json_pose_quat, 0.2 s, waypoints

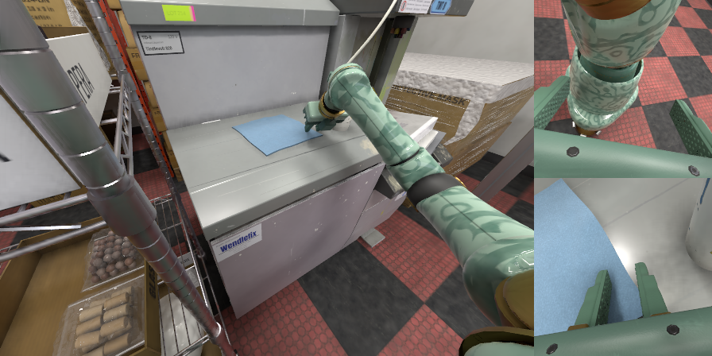R 690 -465 869, 63 -23 -74, -35 -94 0, 28. L 152 355 874, -38 -75 -53, -91 40 9, 110. Camera 270 -43 1124, 67 -39 -63, -51 -86 0
{"right": {"position": [0.690, -0.465, 0.869], "rotation": [0.062, 0.918, -0.166, 0.354], "gripper": 0.028}, "left": {"position": [0.152, 0.355, 0.874], "rotation": [0.424, 0.498, -0.720, 0.231], "gripper": 0.110}}

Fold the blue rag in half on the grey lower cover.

{"right": {"position": [0.692, -0.463, 0.863], "rotation": [0.063, 0.921, -0.160, 0.349], "gripper": 0.021}, "left": {"position": [0.153, 0.355, 0.875], "rotation": [0.422, 0.498, -0.722, 0.230]}}
